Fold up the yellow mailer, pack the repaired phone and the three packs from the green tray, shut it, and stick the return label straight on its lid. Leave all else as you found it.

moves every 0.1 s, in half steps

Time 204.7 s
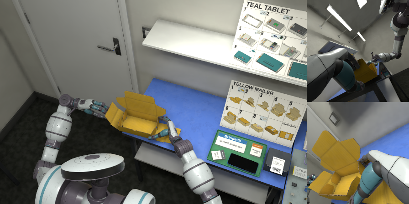C553 R483915515412534533535500594119t521479648i529632652m506630655e565929370 L406909538581555478447584515052t521478654i530406654m506406654e320940459

L528476490502500504500m500499500
L526474491502500504500
L524478491502500504500
Ri500500501 L524484491502500504500
L525488490502500504500
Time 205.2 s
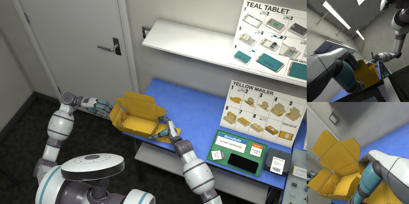C553 R483915515412534533535500594119t521479648i529633652m506630655e565929370 L412904536578559478444581516052t521478654i530406654m506406654e320938461

Rm500499500 L525488490502500504500
L525486490502500504500e496492507
L524486491502498504500
Ri500498501 L522488493502500504500
R500500500t501502501 L521494494502500504500
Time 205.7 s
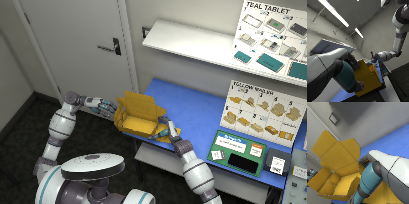C553 R483915515412534533535500594119t521479648i529633652m506630655e565929370 L418901533576562479440579517052t521478654i530406654m506405654e320937463

L521496494502500504500
L522496493500500506500
Ri500498501 L524494491500500506500
L524496491502500504500
L524496491502500504500
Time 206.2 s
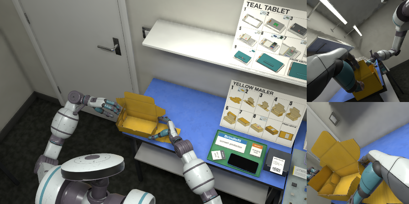C553 R483915515412534533535500594119t521480648i529632653m506630655e565929370 L424900532573565480437576518052t521478654i530406654m506405654e322936465

Rt500501500 L524496491502500504500
L522498490502500507500
L521502492503500508500i500499501
L519502493503498508500
L521502492502498510500
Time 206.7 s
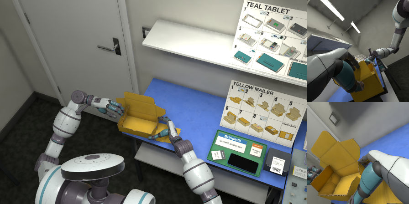C553 R483915515412534533535500594119t521480648i529632653m506630655e565929370 L429900530569570481433571519053t521478654i530406655m506405654e322934467

L522502490502500510500
L521500492502500510500
L519504493504500511500
L517506496505500512500i500499499
Ri500499500 L514506496504500514500
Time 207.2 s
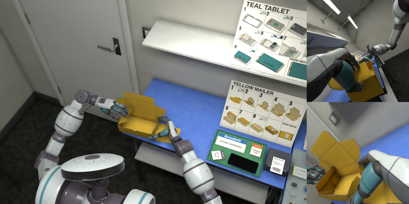C553 R483915515412534533535500594119t521480648i529632653m506630655e565929370 L433901528562577483426564521052t521478654i530406655m506405654e323932470

Rt501500501 L511506496504500514500
L507504498
hold
hold
hold
Rt501502500
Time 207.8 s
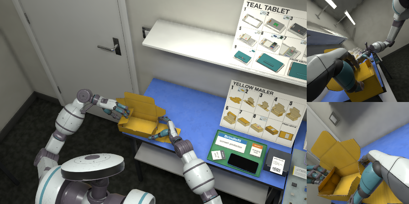C553 R483915515412534533535500594119t521479648i529631653m506630655e565929370 L435902528557581484422559522053t521478654i530405654m506405654e322929472

hold
R498498499 Li500500501
hold
Ri501500500
hold
Rt500501500
hold
Ri499500500 L503502500502498504500
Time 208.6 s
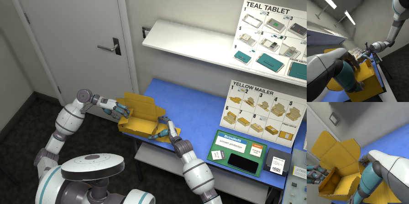C553 R483915515412534533535500594119t521480648i530632652m506630655e565929370 L435902528557581484422559522053t521478654i530406655m506405654e323930472

L505506497504498511500
L508508497504498517500i499500499
Rt501500500 L508510497504498517500
L507510498504498517500i500501499
L505512497505498515500
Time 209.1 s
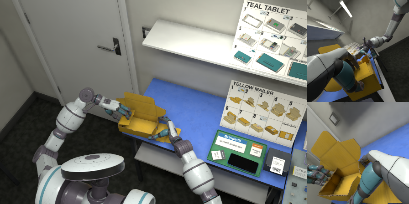C553 R483915515412534533535500594119t521480648i529633652m506630655e565929370 L436905527546588488415548522053t521478654i529406654m506405654e322926475

L505514497505498515500i501500500m500501500
Rt500500501 L507512498504500514500
Rm500499501 L506512500502500515500e498478517
L504512501504500514500
L502512501505500515500
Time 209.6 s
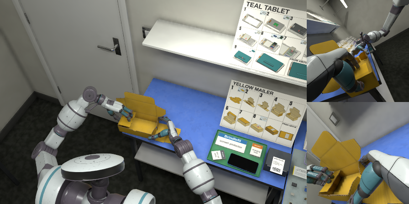C553 R483915515412534533535500594119t521479648i529632652m506630655e565929370 L437908527535593491410536523052t521479654i530406654m506406654e321921478

Rt500501500 L503512500505500515500
L502510501504500517500
Rm500499500 L502512501502500515500m499501501
Rt500501500 L499514502502500515500
Rm500499499 L500512500504500514500
